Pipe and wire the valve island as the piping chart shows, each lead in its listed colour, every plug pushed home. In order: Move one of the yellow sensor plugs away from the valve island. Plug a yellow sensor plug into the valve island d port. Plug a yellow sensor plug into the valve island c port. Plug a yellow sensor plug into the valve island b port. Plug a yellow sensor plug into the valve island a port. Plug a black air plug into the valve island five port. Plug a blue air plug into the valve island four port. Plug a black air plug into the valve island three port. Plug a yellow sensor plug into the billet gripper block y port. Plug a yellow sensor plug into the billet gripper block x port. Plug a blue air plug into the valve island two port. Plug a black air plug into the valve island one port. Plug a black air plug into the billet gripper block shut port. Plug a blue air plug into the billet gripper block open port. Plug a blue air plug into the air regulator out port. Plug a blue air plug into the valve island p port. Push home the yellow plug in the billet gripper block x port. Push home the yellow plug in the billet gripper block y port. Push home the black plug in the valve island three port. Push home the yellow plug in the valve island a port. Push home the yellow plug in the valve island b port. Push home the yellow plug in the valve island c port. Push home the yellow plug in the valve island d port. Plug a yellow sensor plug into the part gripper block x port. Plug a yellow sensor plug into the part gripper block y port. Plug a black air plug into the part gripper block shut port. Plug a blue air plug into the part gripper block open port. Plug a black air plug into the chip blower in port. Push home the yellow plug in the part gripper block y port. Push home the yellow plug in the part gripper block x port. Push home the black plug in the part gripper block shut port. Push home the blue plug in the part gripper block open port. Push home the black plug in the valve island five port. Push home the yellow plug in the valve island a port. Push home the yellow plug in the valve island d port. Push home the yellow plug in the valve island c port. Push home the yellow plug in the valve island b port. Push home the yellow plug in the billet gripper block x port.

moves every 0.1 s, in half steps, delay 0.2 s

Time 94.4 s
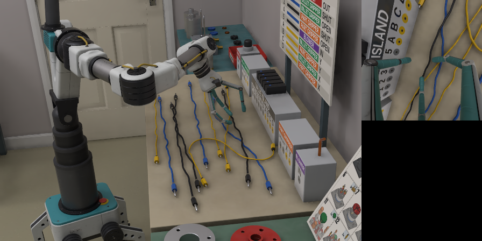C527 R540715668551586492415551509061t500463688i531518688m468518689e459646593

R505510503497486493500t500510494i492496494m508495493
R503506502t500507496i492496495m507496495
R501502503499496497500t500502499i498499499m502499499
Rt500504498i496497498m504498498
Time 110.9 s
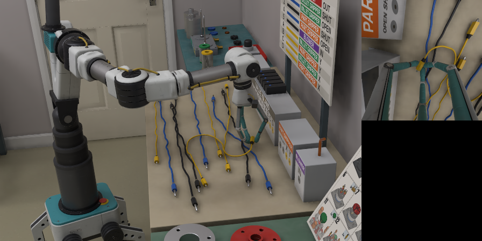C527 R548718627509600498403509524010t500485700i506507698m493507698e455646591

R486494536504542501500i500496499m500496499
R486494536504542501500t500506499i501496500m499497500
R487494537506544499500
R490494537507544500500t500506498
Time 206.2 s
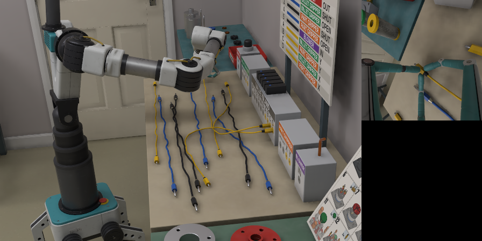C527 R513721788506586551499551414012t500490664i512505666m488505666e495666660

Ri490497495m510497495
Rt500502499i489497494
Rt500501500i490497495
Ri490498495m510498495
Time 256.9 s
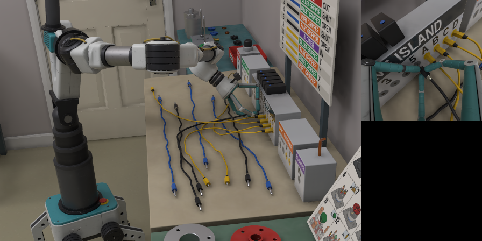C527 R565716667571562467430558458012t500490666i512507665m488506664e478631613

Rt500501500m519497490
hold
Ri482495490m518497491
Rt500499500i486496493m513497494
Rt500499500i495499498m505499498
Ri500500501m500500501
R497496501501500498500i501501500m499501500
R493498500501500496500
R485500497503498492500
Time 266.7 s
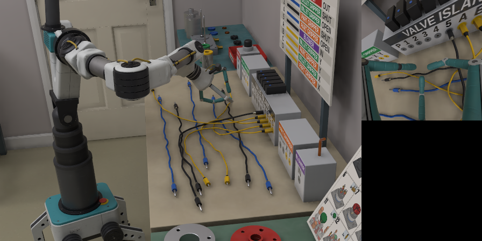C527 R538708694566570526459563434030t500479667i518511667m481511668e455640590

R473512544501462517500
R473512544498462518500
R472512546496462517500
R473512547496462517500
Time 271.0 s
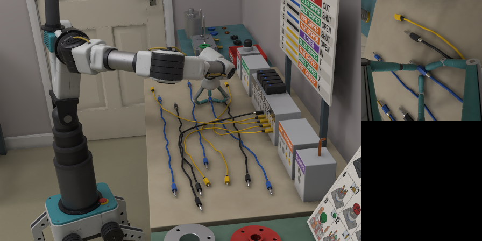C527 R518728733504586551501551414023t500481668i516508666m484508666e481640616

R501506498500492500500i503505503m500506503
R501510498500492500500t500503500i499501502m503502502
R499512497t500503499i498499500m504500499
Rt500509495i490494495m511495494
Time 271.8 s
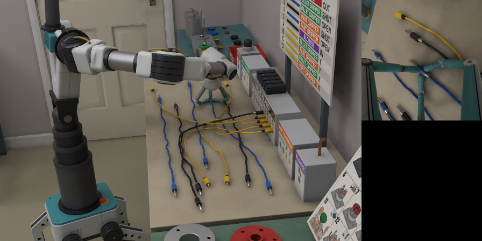C527 R518728733502586551506551414011t500490662i512505665m488505665e481641616

Rt500501502i492497496m510497496
Rt500500502i493497497m509498496
R497502501t500499502i494498497m508499496
R497498501m507499497
R496494502t500498503i495499498m506500498
R496486502t500500502i493498497m507499497
R496480502t500505498i487495492m514495492
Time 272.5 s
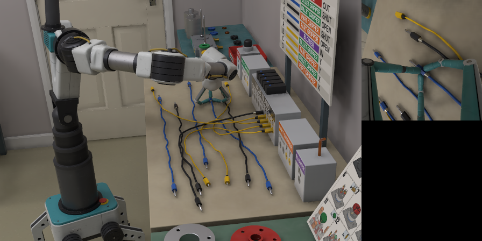C527 R518728733501586551506551414010t500491661i512505666m488504666e481641616

R497476501t500508495i486494491m515494491
R497470501i485493491m515493490
R497464501i484493490m516493490
R496464502t500503500i483493490m517493489
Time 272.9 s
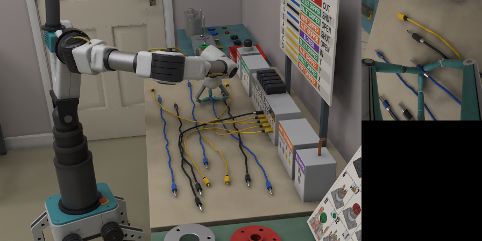C527 R518726733501586551506551414009t500493661i512505666m488504666e481640616

R496472502t500502501i484494490m516494490
R496484502t500501501
Rt500501501i485495491
Rt500500501i486496491m515495490
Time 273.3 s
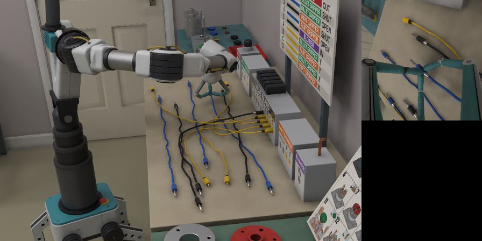C527 R518721733502586551506551414007t500495660i512504666m488504667e480639615

Rt500500502i485496491m515496491
Rm514496491
Ri486496491
Rt500499502i486496492
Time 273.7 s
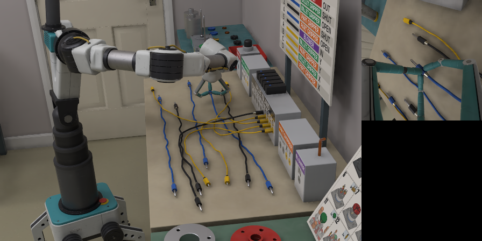C527 R518720733501586551506551414008t500495660i512504666m488504667e480639615

Ri487497492m514497491
hold
hold
R498496499500502500500
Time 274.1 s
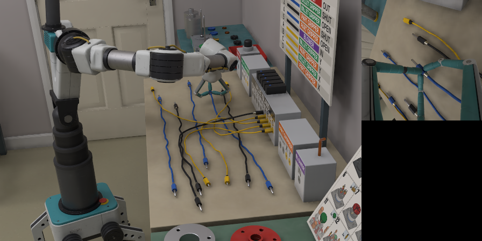C527 R518720733501586551506551414008t500494661i512504666m488504667e480639615

R499496494500506500500i487498492m513497492
R500492486503514499500e485494480
R502490475503522499500m513498492
R506486466504530498500i487498493
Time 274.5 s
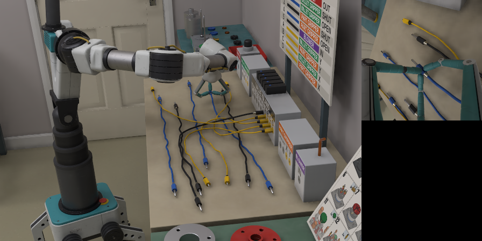C527 R518720732502586551505551414009t500493662i512505666m488504667e480639614

R506486458504534498500
R508484455506538499500
R508484452506540499500m514498492
R508484452506542499500
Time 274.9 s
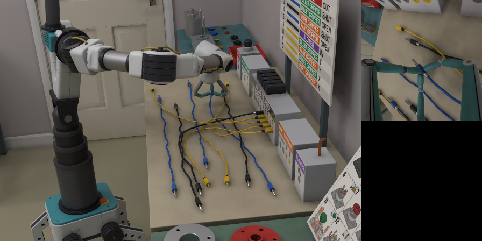C527 R521718726512584552490553416009t500493662i512505666m488504667e475637608

R507484454504540498500
R507484454504540498500
R508484455504540498500
R510486453502540497500
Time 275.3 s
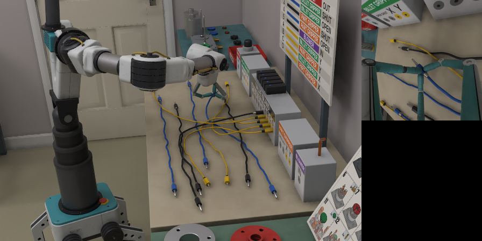C527 R524715718526582550470556423009t500493662i512505666m488504667e467638600

R511486455499540494500
R513486456496538492500
R515486460492538490500
R518488462489536488500
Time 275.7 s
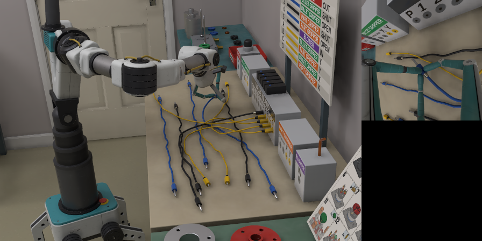C527 R527713709539581544454558433009t500493662i512505666m488504667e460639594

R520488463486536486500
R523488462484536484500m514499491e515482510
R524486461482536483500e519480518
R522488460481536485500e525480519
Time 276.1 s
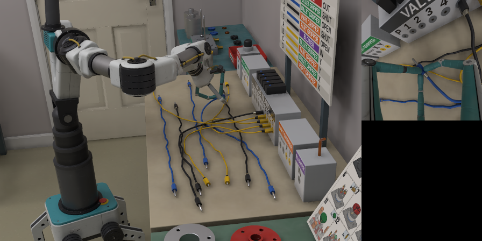C527 R532712700553580529445558441009t500493662i512506666m488504667e459639594

R521492461483536486500m515499491e530478527
R523498462482536488500
R523502462481536489500
R522506464478536490500
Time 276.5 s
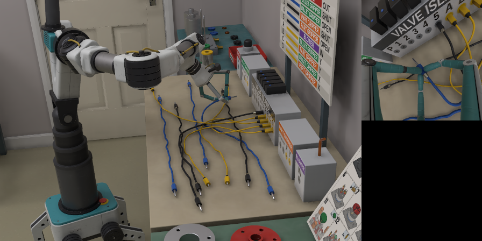C527 R538710691564576509438558448009t500493662i511506666m488504667e463635597

R523508462478536490500
R522508464478534493500i488497494
R524510463480534494500
R526512469483530493500
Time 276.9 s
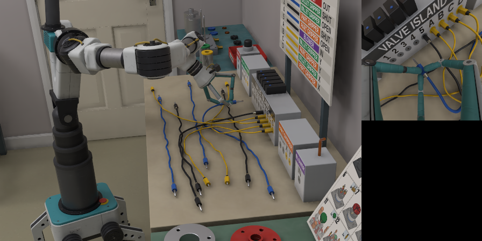C527 R543711683568572485431556455009t500493662i511506666m488504667e471631606

R531516475484526494500
R533516483489518495500e529496539
R534518492492510497500
R528514497497504498500m515500492
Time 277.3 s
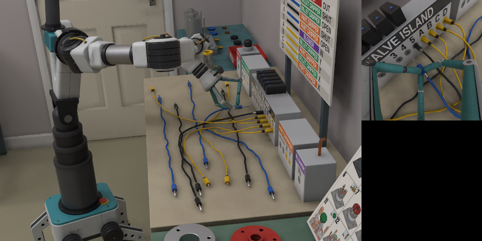C527 R548714676566567467425554462009t500493662i511506666m488504667e478629615

R522508500i489497495
R512504501
hold
hold
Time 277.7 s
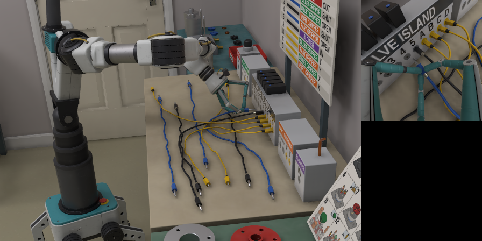C527 R553716674566566463425554463009t500493662i512506666m488504667e482629620

hold
Rm514500492
hold
Rt500499500
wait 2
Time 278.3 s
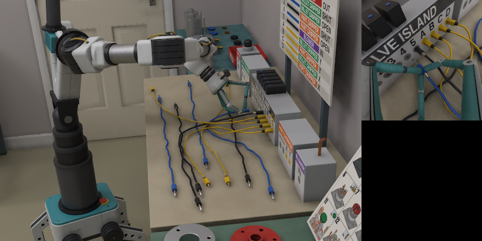C527 R554717675566566463425554463009t500494662i512506666m488505667e482630620

Rt500501499i487496493m515499491
R499496502t500503499i486496493m516498491e499492504
R502496504i486496492m517498490
R507496507i485496492
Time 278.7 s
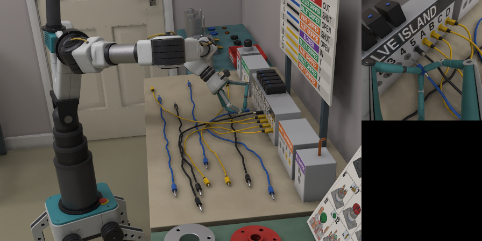C527 R554717675566566463425554463009t500493662i512506666m488505666e482630620

R512502511i486496493m516498491
R519500511t500501500i487497493m516499491
R518496509
R514494504t500500501m515499491
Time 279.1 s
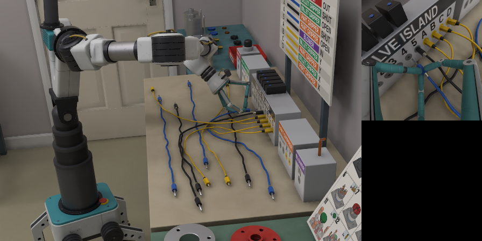C527 R555717675566566463425554463008t500494661i512506666m488505666e483628622

R513494502498496499500i487497494
R513494499495490497500t500499501i488497494m515499492
R513494499491486496500i488497494
R510494499491484496500m514499492
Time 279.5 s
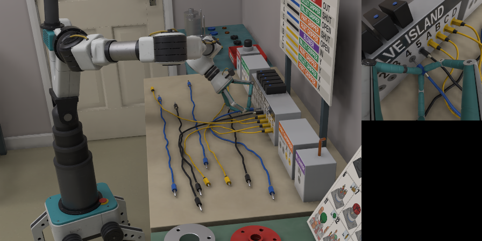C527 R559717676566566463425554463008t500494661i512506666m488505666e483628623

R509494501492488497500
R509494501495490497500t500501499i488494493m511495493
hold
Rt500502499m512495493
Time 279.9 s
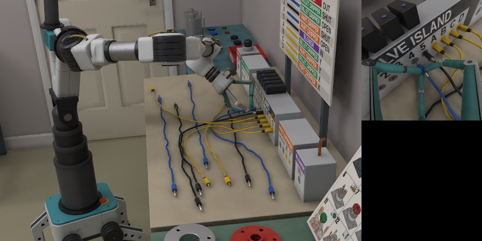C527 R561716676570563466429553454009t500493662i512507666m489505666e483628622

Rt500503499i487494493m513495493
Rt500503498m514495492
hold
hold
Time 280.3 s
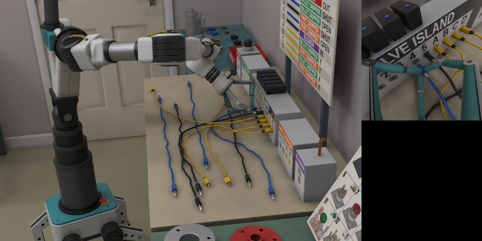C527 R562716677571562467431553451009t500493662i512506666m488504666e483628622

R500496500499500497500t500502500
R502494501501498496500t500504499i484492491m517494490
R503494499500498493500t500507496i480490487m521492486
R504494501500496493500t500508495i479490486m522491485
R506496502
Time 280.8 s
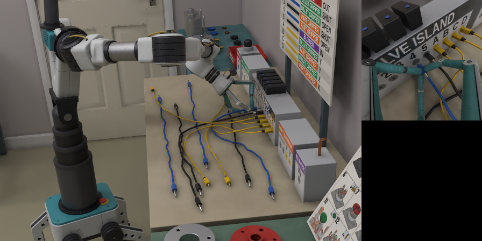C527 R562716677572561467432554451008t500494661i512506666m488504666e483628621

R511496502501498496500t500506497m523491484
R513494502t500505499i478490486
R517494504t500503500
R519494503t500502501
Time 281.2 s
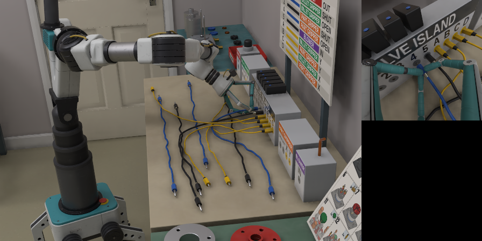C527 R563716676574559468434556450006t500497658i512506665m488504666e482629621

R522494503t500501502i478490485m524491483
R522494503
R518494502t500500503i477490485
hold
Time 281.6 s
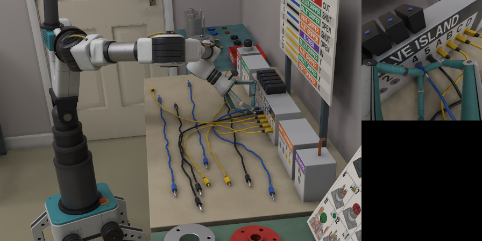C527 R565715677575558469435557450006t500498657i512506666m488504666e483629621

Ri477490484m525492482
hold
Rt500499504
hold
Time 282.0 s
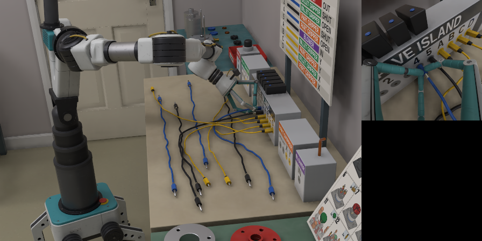C527 R566715677575558469435557450006t500498657i512506666m488505666e483629622

hold
R507494500t500499504i476490483m526492480
hold
R504494501
R502496501
R497496501t500499505m525492481e500496500
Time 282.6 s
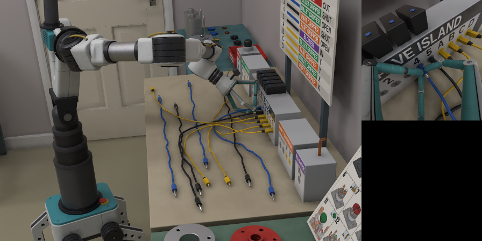C527 R566715677575558469435557450006t500498659i512506666m488505666e483629622

R493496500e500494500
R492496502t500498505i476490482m526492480
Rm527492478
R493496500
R493496500
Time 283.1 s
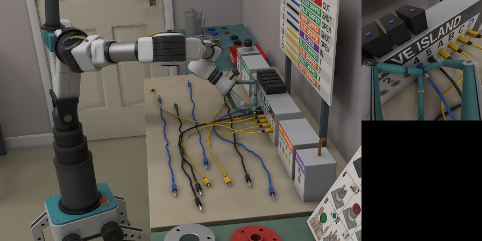C527 R566715677575558469435557450007t500497660i512506666m488504667e483628622

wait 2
Rt500499503i477493484m524494481
Rt500498504i479494485m523495482
Rt500499502i489497493m513497492
R492494502t500501499i499500500m501500500
R481488504t500501498i501500500m499500500
R466480508t500500498i502501500m498501500
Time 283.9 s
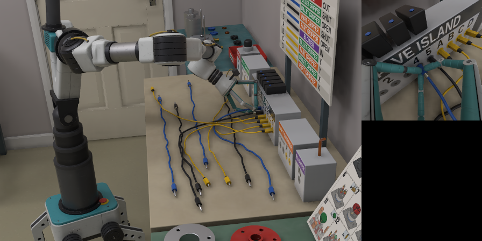C527 R566715677575558469435557450009t500493663i512505666m488504667e483628622

R447464510t500499500i500501500m500501500
R433446510t500496501i501502500m499502500
R432438508t500490504i504504501m496504501
R441442506t500489504m496504500
